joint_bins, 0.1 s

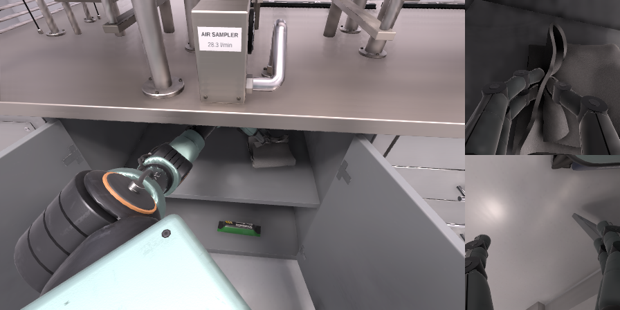R joints -13 0 127 0 -113 -90, 328 -237 348, 0 0 -100, 0 100 0, 126, tips 0 -75 146, 12 74 147, -12 74 147. L joints 31 41 55 73 -68 28, 651 499 444, 61 -38 -70, -53 -85 -1, 0, tips 0 11 146, 12 -6 147, -12 -6 147. Torso joints 255. Head 50 44. Camera 105 64 1021, 46 55 -70, 76 -64 0

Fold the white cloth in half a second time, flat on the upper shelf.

128 128 128 128 128 128 255 128 128 128 128 128 128 128 128 128 128 128 128 128 128 128 48 128 140 130 128 119 129 128 117 130 128 128 128
